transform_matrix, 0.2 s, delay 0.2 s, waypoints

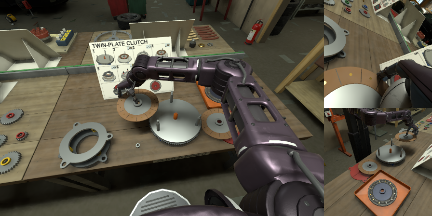R 544 38 995, -5 -1 -100, 64 76 -4, 75, tips 14 -3 105, 20 85 106, 5 84 106, -9 36 47, -18 35 43. Base. Head -13 52. Camera 126 -19 1432, 60 -14 -79, -23 -97 0
matrix: -0.764 0.643 -0.050 0.544 0.644 0.765 -0.005 0.038 0.035 -0.036 -0.999 0.995; gripper: 0.075; thumb: 0.014 -0.003 0.105; index: 0.020 0.085 0.106; middle: 0.005 0.084 0.106; ring: -0.009 0.036 0.047; little: -0.018 0.035 0.043
base: 0.000 0.000 0.000
head: -0.231 0.907

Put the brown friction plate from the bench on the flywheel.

matrix: -0.757 0.651 -0.066 0.529 0.653 0.758 -0.012 -0.006 0.042 -0.052 -0.998 1.004; gripper: 0.060; thumb: 0.015 0.021 0.106; index: 0.019 0.073 0.108; middle: 0.005 0.071 0.105; ring: -0.008 0.035 0.047
